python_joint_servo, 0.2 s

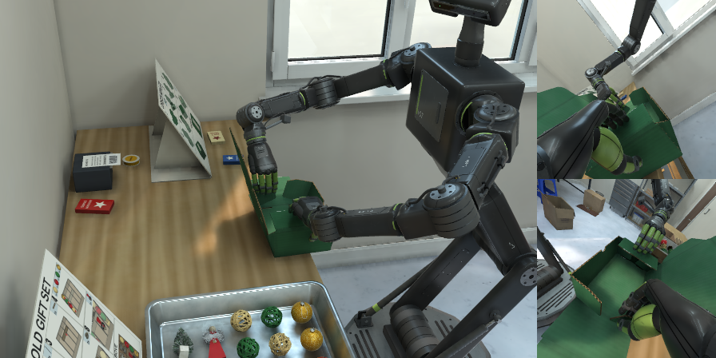R joints 56 32 -58 72 96 -82 -62, 491 -138 864, -14 -2 -99, -6 100 -1, 4, tips 15 34 125, 21 54 126, 4 53 126, -13 55 122, -28 61 110. L joints 78 50 -109 94 -16 34 77, 435 88 882, 3 -46 -89, -5 88 -46, 63, tips 15 -8 125, 21 -85 126, 4 -86 125, -13 -86 122, -27 -88 109. Torso joints 442. Base. Camera 806 1357 1791, -17 -85 -51, -98 19 2
right.servo_j([0.985, 0.564, -1.007, 1.253, 1.667, -1.426, -1.086])
right.gripper.move(0.004)
right.move_thumb(0.015, 0.034, 0.125)
right.move_index(0.021, 0.054, 0.126)
right.move_middle(0.004, 0.053, 0.126)
right.move_ring(-0.013, 0.055, 0.122)
right.move_little(-0.028, 0.061, 0.110)
left.servo_j([1.358, 0.875, -1.907, 1.649, -0.287, 0.595, 1.346])
left.gripper.move(0.063)
left.move_thumb(0.015, -0.008, 0.125)
left.move_index(0.021, -0.085, 0.126)
left.move_middle(0.004, -0.086, 0.125)
left.move_ring(-0.013, -0.086, 0.122)
left.move_little(-0.027, -0.088, 0.109)
torso.move(0.442)
base.move(0.000, 0.000, 0.000)

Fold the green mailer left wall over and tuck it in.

right.servo_j([0.985, 0.564, -1.007, 1.252, 1.667, -1.427, -1.086])
right.gripper.move(0.000)
right.move_thumb(0.016, 0.045, 0.121)
right.move_index(0.020, 0.048, 0.123)
right.move_middle(0.005, 0.050, 0.124)
right.move_ring(-0.013, 0.051, 0.122)
right.move_little(-0.028, 0.050, 0.110)
left.servo_j([1.349, 0.873, -1.904, 1.643, -0.288, 0.605, 1.338])
left.gripper.move(0.062)
left.move_middle(0.004, -0.084, 0.126)
